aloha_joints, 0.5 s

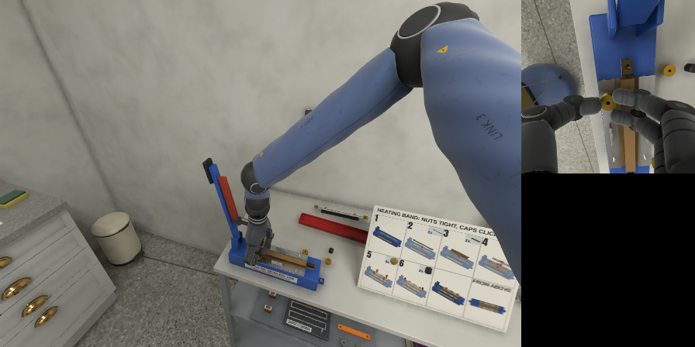R joints 115 -1 -134 107 -41 12 -146, 652 104 86, 1 -1 -100, 94 -34 1, 12, tips 0 -20 159, 15 15 161, -15 15 160. Torso joints 730. Camera 145 13 767, 83 14 -54, 16 -99 0
[2.010, -0.025, -2.346, 1.871, -0.723, 0.210, -2.557, 0.08, 0.000, -0.020, 0.159, 0.015, 0.015, 0.161, -0.015, 0.015, 0.160, 0.730]

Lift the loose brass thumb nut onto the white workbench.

[2.034, -0.026, -2.347, 1.880, -0.713, 0.225, -2.649, 0.00, 0.000, -0.012, 0.155, 0.015, 0.008, 0.157, -0.015, 0.009, 0.158, 0.730]
